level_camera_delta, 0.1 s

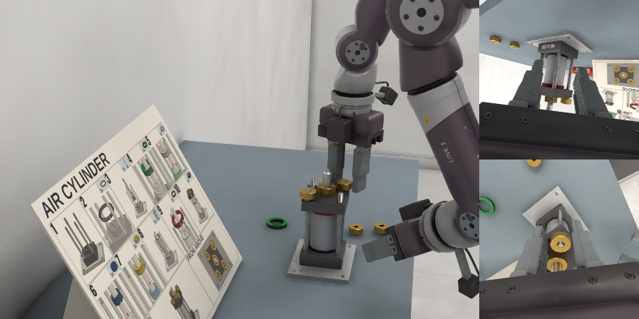R 183 494 1229, 0 100 -1, 78 0 -63, 34. L 223 545 1084, -44 57 69, -85 0 -53, 42. Base. Camera 633, 0 35 94, 100 -1 0

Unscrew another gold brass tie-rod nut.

R503501495500562500500 L500500500
